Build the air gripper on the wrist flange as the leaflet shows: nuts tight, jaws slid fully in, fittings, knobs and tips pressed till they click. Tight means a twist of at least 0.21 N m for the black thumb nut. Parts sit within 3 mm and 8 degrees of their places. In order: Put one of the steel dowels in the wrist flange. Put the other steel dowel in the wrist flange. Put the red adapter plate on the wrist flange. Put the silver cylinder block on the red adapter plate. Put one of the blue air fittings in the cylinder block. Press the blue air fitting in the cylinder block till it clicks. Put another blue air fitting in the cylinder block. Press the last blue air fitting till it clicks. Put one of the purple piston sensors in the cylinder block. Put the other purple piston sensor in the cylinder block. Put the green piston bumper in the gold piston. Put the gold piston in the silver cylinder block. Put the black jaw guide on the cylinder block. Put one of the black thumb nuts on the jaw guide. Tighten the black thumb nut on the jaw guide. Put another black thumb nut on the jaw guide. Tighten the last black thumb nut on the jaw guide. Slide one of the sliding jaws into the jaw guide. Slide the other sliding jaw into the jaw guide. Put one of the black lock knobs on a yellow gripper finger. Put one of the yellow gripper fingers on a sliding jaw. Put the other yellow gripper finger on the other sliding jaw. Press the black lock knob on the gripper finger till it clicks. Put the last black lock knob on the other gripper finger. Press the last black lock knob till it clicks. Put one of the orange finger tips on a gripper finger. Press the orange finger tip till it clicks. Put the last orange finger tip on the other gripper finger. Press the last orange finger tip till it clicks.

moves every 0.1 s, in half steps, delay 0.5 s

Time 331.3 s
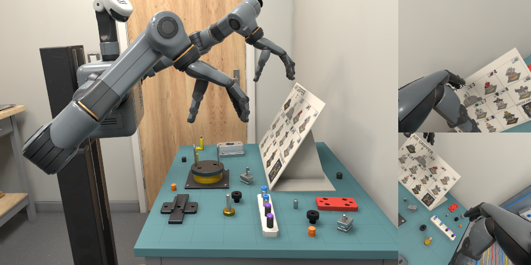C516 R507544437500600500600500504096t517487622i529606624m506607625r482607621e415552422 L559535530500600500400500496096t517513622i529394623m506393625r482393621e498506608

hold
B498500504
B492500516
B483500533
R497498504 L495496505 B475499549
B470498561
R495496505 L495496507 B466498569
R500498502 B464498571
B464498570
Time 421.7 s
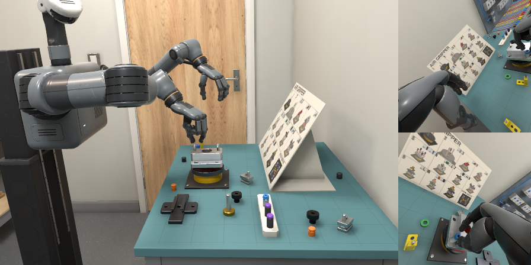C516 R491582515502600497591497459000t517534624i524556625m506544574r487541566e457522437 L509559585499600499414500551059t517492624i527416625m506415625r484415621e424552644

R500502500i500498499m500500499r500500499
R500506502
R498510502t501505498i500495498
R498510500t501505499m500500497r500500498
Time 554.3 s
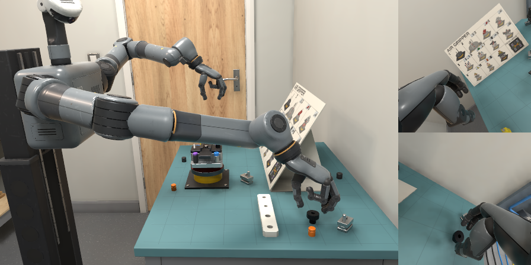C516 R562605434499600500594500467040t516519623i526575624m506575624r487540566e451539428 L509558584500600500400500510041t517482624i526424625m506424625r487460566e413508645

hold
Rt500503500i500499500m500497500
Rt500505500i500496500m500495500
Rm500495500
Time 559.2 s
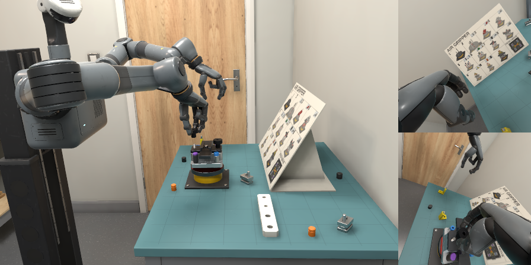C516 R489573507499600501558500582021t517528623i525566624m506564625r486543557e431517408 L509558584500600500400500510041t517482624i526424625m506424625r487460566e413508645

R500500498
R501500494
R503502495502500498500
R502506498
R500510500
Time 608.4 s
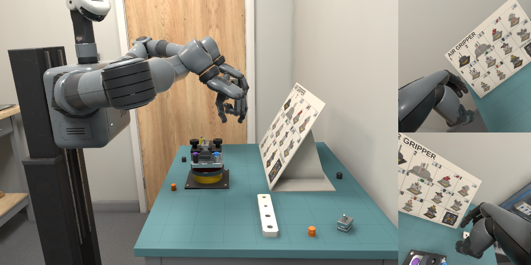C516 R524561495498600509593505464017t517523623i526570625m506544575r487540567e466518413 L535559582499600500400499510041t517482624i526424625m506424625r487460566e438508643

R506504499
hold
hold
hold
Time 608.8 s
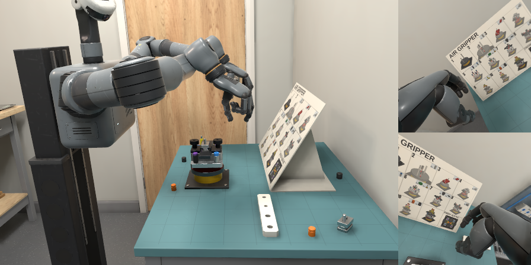C516 R524560495499600509593504465017t517523623i526570625m506544575r487540567e468518413 L535558582500600500400500509041t517482624i526424625m506424625r487460566e440508643

hold
hold
R511506486500502500500t500497500i500503500
R520510471500504500500
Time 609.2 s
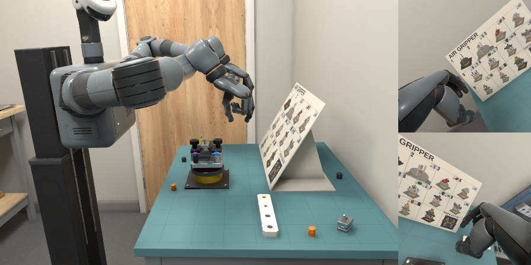C516 R525561494499600509593505464017t517523623i526570625m506544575r487540567e468518413 L536558582500600500400500510041t517482624i526424625m506424625r487460566e440508642

R529516457500506500500
R537522446498510500500i500501500
R548526434498514500500
R556530424498516500500
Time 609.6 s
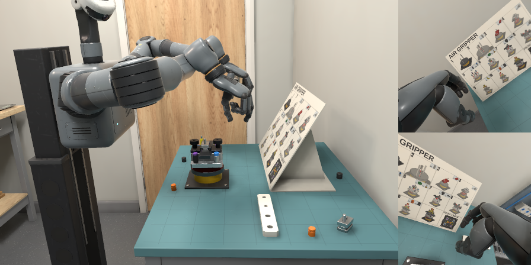C516 R525561494499600509593504464018t517522623i526570625m506544575r487540567e467518413 L536558582500600500400500510041t517482624i526424625m506424625r487460566e440508642

R559532420498518500500
R557532418496522499500e495510495
R557532420496524499500e498506498
R557532420496524499500
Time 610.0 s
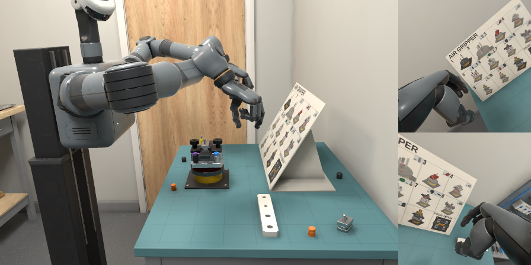C516 R533565482499600508590504457022t517520623i526573625m506544575r487540567e464520410 L535558582500600500400500510041t517482624i526424625m506424625r487460566e440508642

R559532420496524501500
R559530420498524502500
R559530420498524500500
R559532420496524499500
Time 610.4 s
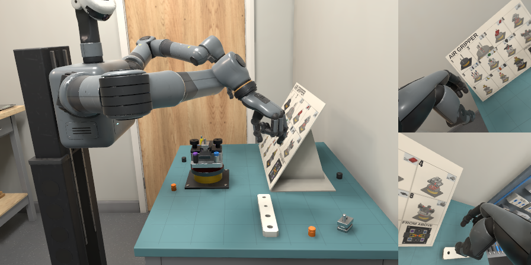C516 R546573465500600506583503444022t517520623i526573625m506544575r487540567e462522408 L535558582500600500400500510041t517482624i526424625m506424625r487460566e440508642

R559532422496522499500
R559532422496520499500e526514524
R556532424498518500500e527514528
R551530431498516500500e527514530
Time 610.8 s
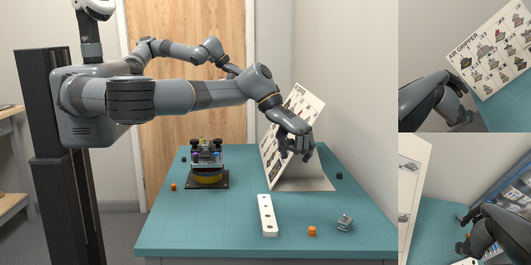C516 R559579447500600504571503430022t517520623i526573625m506544575r487540567e465526410 L536558582500600500400500510041t517482624i526424625m506424625r487460566e440508642

R534542452498514500500
R519552477498510500500
R507552493
R502538500498502498500
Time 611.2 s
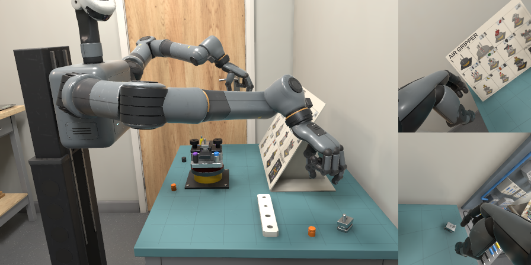C516 R571586430499600502560502420022t517520623i526573625m506544575r487540567e471530415 L536558582500600500400500510041t517482624i526424625m506424625r487460566e440508642

R500522502
hold
hold
hold
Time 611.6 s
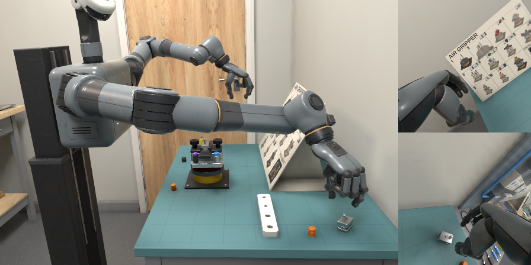C516 R576596423498600501554501416022t517520623i526573625m506544575r487540567e475534420 L536558582500600500400500510041t517482624i526424625m506424625r487460566e440508642

R502512500
R502526500
R502538500
R502540500
R500532500
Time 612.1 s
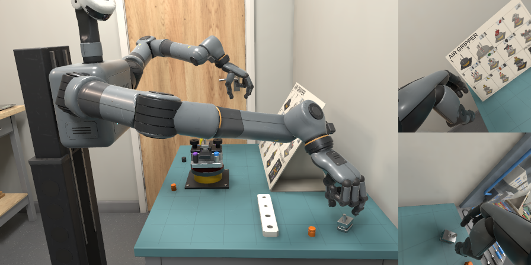C516 R576599423499600500554500416022t517520623i526573625m506544575r487540567e475536420 L536558582500600500400500510041t517482624i526424625m506424625r487460566e440508642

R500522502
R498512502
R498504500
R500500498
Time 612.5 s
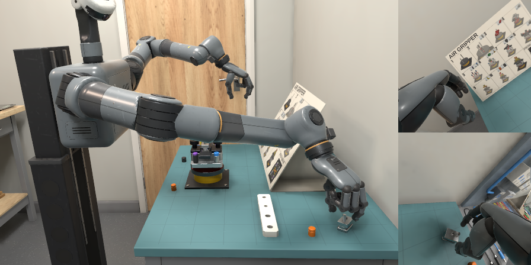C516 R576605423499600500554501416022t517520623i526573625m506544575r487540567e476539422 L536558582500600500400500510041t517482624i526424625m506424625r487460566e440508642

hold
hold
Rt500503500i499497500
Rt500505500i499495500
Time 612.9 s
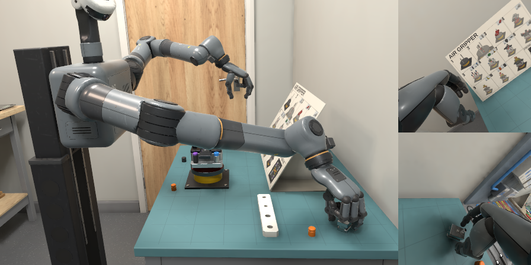C516 R576609424499600500554501416022t517520623i526573625m506544575r487540567e476541422 L536558582500600500400500510041t517482624i526424625m506424625r487460566e440508642

Ri499494500
Rt500504500i499494500
Rt500503500i499494500
Rt500503500i499494500
Rt500504500i500499499
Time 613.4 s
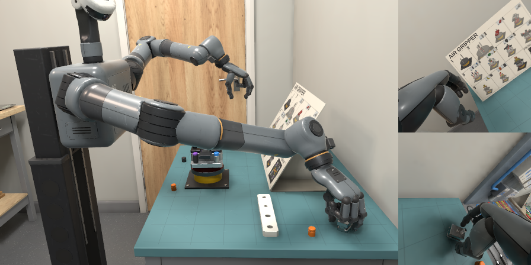C516 R576610424499600500554501416018t517522623i526570625m506544575r487540567e476541422 L536558582500600500400500510041t517482624i526424625m506424625r487460566e440508642

Rt501500500i500497499
Rt501508498i499489497m500500499r500500499
Rt502516495i499481493m500500497r500500497
Rt502523492i498477490
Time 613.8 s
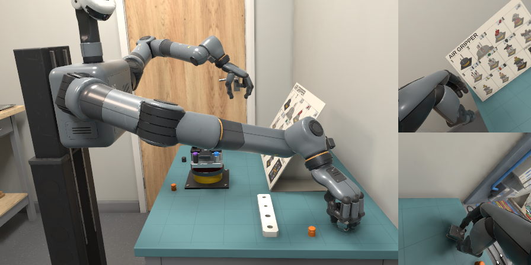C516 R576610423499600500554501416011t517526623i525564626m506544575r487540567e476541422 L536558582500600500400500510041t517482624i526424625m506424625r487460566e440508642

Rm500500497r500500497
Ri498478491m500500497r500500497
Rt506522493m500500497r500500497
Rm500500497r500500497
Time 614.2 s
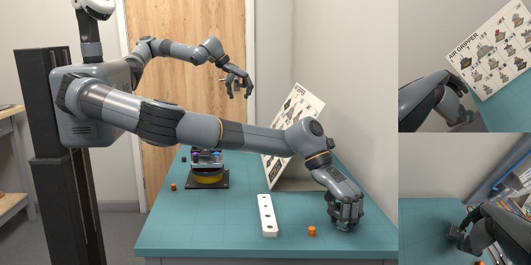C516 R576610423499600500554501416009t516527623i525561625m506544574r487540566e476541422 L536558582500600500400500510041t517482624i526424625m506424625r487460566e440508642

R500496500
R498482500m500500497r500501497
R496462501
R481442502t507522493m500500497r500501498e487466475
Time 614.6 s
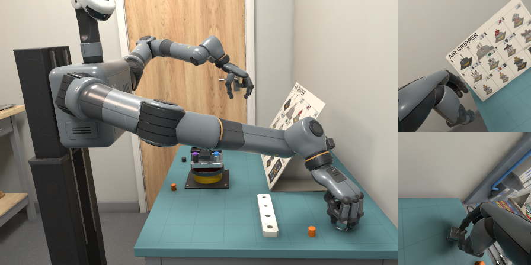C516 R576610423499600500554500416007t513529623i525561625m506544570r487540562e476541422 L536558582500600500400500510041t517482624i526424625m506424625r487460566e440508642

R465430503e475458462
R440426504m500501498r500501499e457456449
R419428506
R409432506500498502500
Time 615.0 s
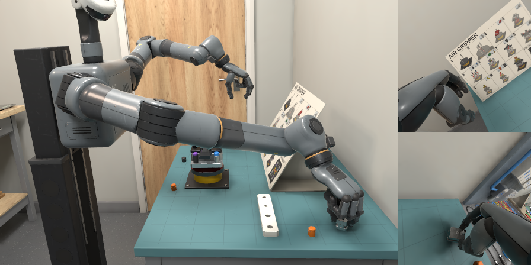C516 R576606423499600500554500416007t514528623i525561625m506544566r487541558e475539421 L536558582500600500400500510041t517482624i526424625m506424625r487460566e440508642

R407434508
R407434508
R407434508
R406434510e432454472
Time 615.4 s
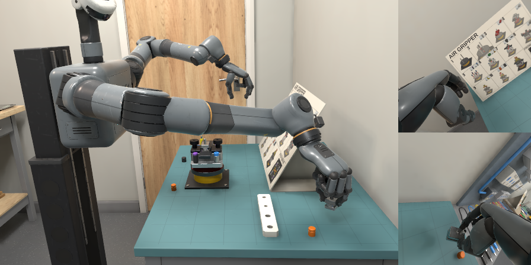C516 R565591425500600500554500416008t515528623i525561625m506545564r487542557e466530411 L536558582500600500400500510041t517482624i526424625m506424625r487460566e440508642

R406436510e431452478
R413442507
R421452507
R440482504
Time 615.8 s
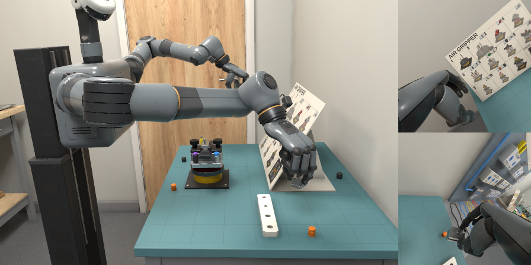C516 R545577426500600500554500416008t515528623i525561625m506545564r487542557e452522401 L536558582500600500400500510041t517482624i526424625m506424625r487460566e440508642

R459510502
R479516502
hold
Rt507522493i498477490r500501499
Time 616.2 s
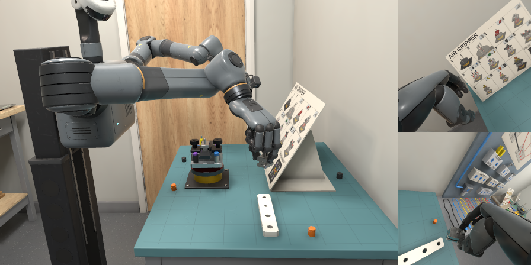C516 R527565428500600500554500416008t515528623i525561625m506545564r487542557e437514397 L535558582500600500400500510041t517482624i526424625m506424625r487460566e440508642

hold
R500498500 B500500501
B500500509
B500500524
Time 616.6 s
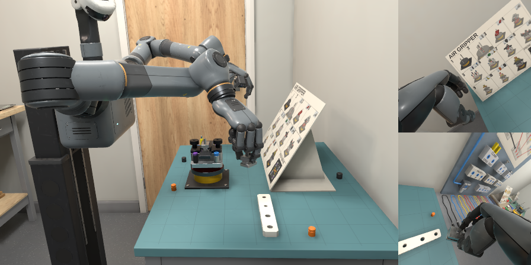C516 R521567428499600501554501416008t515528623i525561625m506545564r487542557e432513396 L536558582500600500400500510041t517482624i526424625m506424625r487460566e440508642

L500500502 B500500543
R501498506 L499500506 B500500557
B500500566
R501498504 L497500504 B500500570
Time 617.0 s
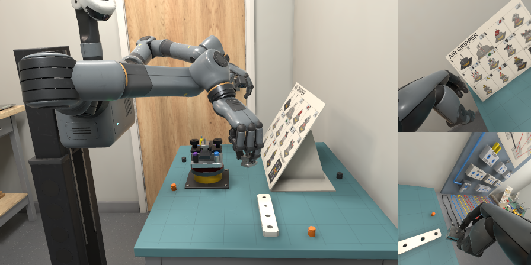C516 R522567429499600501555501416008t516528623i525561625m506545564r486543556e433513396 L535558582500600500400500509041t517482624i526424625m506424625r487460566e439508643

L498500502 B500500569
B500500563
B500500553
R498498500 L500498498 B500500539
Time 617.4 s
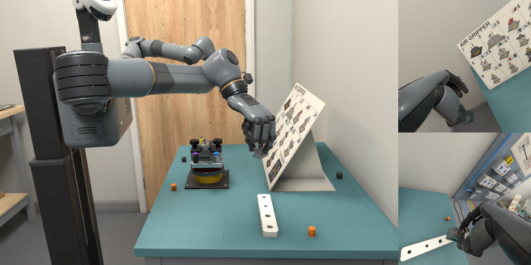C516 R535567449499600500567501425009t516528623i525561625m506545564r486543556e452513403 L524558602500600500400500494041t517482624i526424625m506424625r487460566e420508647

R498498498 B500500522
L501498496
R499500494 L503500495
hold
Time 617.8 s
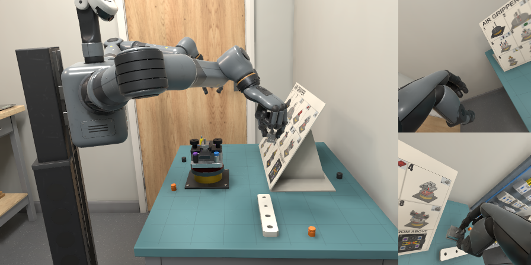C516 R546567475499600500579501439009t516528623i525561625m506545564r486543556e474513415 L507558624500600500403500475041t517482624i526424625m506424625r487460566e396508648

L500500500
hold
hold
hold
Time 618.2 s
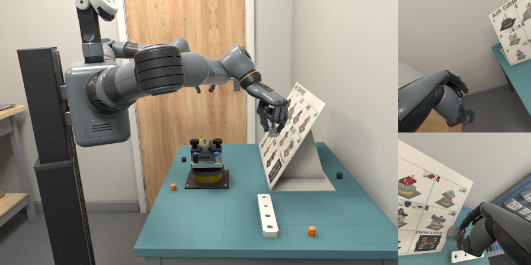C516 R548567481499600500582501443009t516528623i525561625m506545564r486543556e478513418 L503558628500600500404500472041t517482624i526424625m506424625r487460566e391508648

hold
R490500510500488500500
R482500521500476500500
R478498526500468500500
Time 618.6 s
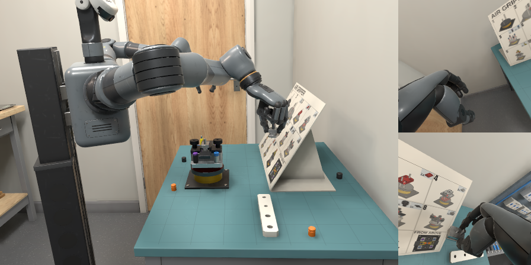C516 R548567480499600500582501442009t516528623i525561625m506545564r486543556e477513417 L503558628500600500404500472041t517482624i526424625m506424625r487460566e392508648

R482498529500464500500
R490500529500462500500
R496500528502462500500
R499500526502462500500
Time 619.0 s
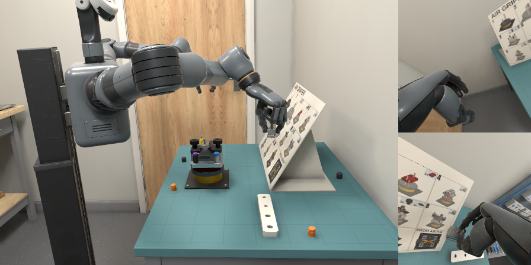C516 R546567482499600500586501450009t516528623i525561625m506545564r486543556e476513416 L503558628500600500404500472041t517482624i526424625m506424625r487460566e392508648

R499500524502462500500
R502498523500462498500
R502498523500460498500
R502500521502462500500
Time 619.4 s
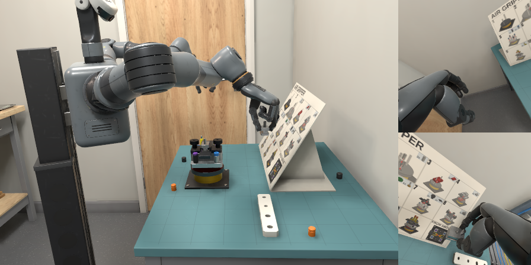C516 R543567488498600500597501475009t516528623i525561625m506545564r486543556e473512415 L503558628500600500404500472041t517482624i526424625m506424625r487460566e392508648

R500500518502462500500
R496500518500462500500
R494500517500462500500
R491498516502462500500
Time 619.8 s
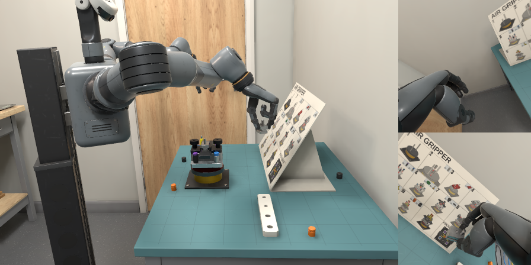C516 R543567494499600500600501504009t516528623i525561625m506545564r486543556e471511414 L503558628500600500404500472041t517482624i526424625m506424625r487460566e392508648

R489498516502462500500
R487500514500462500500
R485500513500460500500
R481500513500460500500
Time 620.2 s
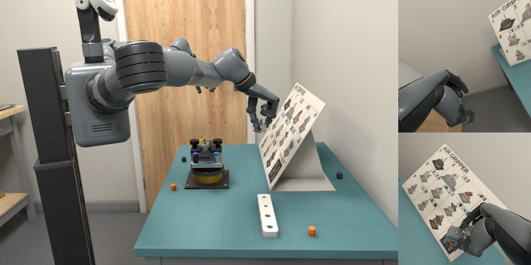C516 R543567498499600500595501532009t516528623i525561625m506545564r486543556e469511413 L503558628500600500404500472041t517482624i526424625m506424625r487460566e392508648

R479498514500462502500
R477498514502462502500
R474500515502460500500
R473500515500460500500
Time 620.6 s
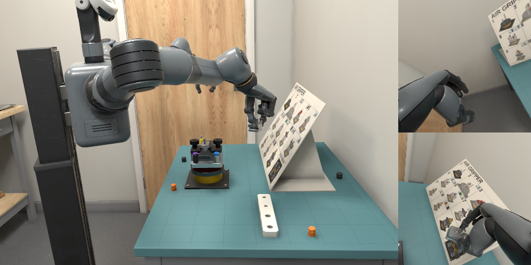C516 R540567501500600500582500558009t517528623i525561625m506545564r486543556e468510413 L503558628500600500404500472041t517482624i526424625m506424625r487460566e392508648

R471498514500462500500
R469498514500462502500
R467500514500460502500
R467500514500460500500
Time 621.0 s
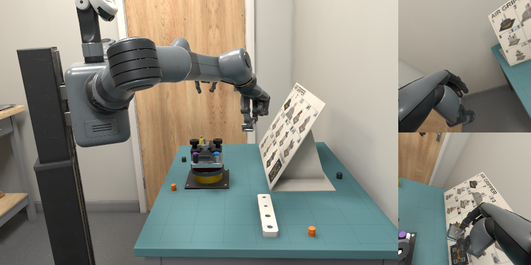C516 R536567504499600501562500578009t517528623i525561625m506545564r486543556e467509413 L503558628500600500404500472041t517482624i526424625m506424625r487460566e392508648

R467500514500462500500
R466498516502462502500
R466498516500460502500
R469500514500460500500
